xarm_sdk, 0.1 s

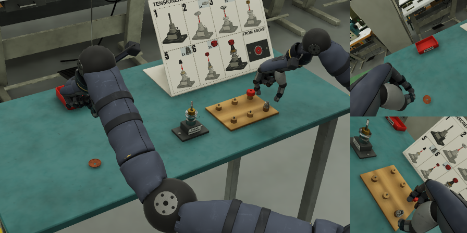R 625 -238 67, 0 0 -100, 97 24 0, 26, tips 15 18 125, 15 76 126, 6 44 74, -10 41 66, -21 39 59. L 736 290 183, 1 -17 -98, -100 0 -1, 0, tips 15 -40 124, 18 -51 126, 7 -44 68, -10 -41 61, -22 -40 55. Base. Camera -95 804 852, 60 -56 -58, -67 -74 3
right.set_servo_cartesian([625.3, -237.8, 66.9, 179.9, -0.1, 104.2])
right.set_gripper_position(233)
right.move_thumb(15.1, 18.3, 124.8)
right.move_index(15.2, 75.5, 125.9)
right.move_middle(6.4, 43.7, 74.2)
right.move_ring(-9.6, 40.5, 65.6)
right.move_little(-21.2, 39.4, 59.1)
left.set_servo_cartesian([735.5, 290.0, 182.9, -179.6, -10.1, -89.9])
left.set_gripper_position(0)
left.move_thumb(14.9, -39.8, 123.8)
left.move_index(17.5, -51.4, 125.5)
left.move_middle(6.5, -43.8, 68.5)
left.move_ring(-10.0, -41.1, 61.0)
left.move_little(-21.8, -39.9, 55.0)
base.move(0.0, 0.0, 0.0)

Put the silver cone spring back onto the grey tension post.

right.set_servo_cartesian([625.6, -238.8, 51.7, 180.0, -0.1, 104.1])
right.set_gripper_position(235)
right.move_thumb(15.2, 18.2, 124.8)
right.move_index(15.3, 74.7, 125.9)
right.move_middle(6.4, 43.5, 73.5)
right.move_ring(-9.7, 40.5, 65.7)
right.move_little(-21.0, 39.3, 59.1)
left.set_servo_cartesian([735.6, 290.4, 182.8, -179.6, -10.1, -89.9])
left.set_gripper_position(3)
left.move_thumb(15.0, -43.4, 122.4)
left.move_index(17.8, -47.5, 124.3)
left.move_middle(6.5, -43.8, 68.4)
left.move_ring(-10.1, -41.2, 61.7)
left.move_little(-21.5, -39.9, 54.8)
